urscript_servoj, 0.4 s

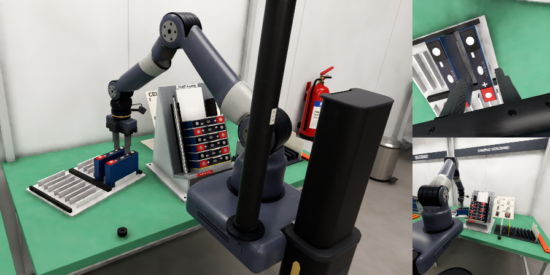R joints -18 59 68 0 53 88, 582 169 146, 0 0 -100, -94 -35 0, 44. Torso joints 589. Base. Camera -484 636 704, 71 -58 -40, -60 -80 8
servoj([-0.3119, 1.0338, 1.1830, 0.0018, 0.9276, 1.5272])
rq_move(152)
set_torso([0.589])
set_base([0.000, 0.000, 0.0000])

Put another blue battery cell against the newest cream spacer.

servoj([-0.3109, 1.0964, 1.1654, 0.0025, 0.8820, 1.5257])
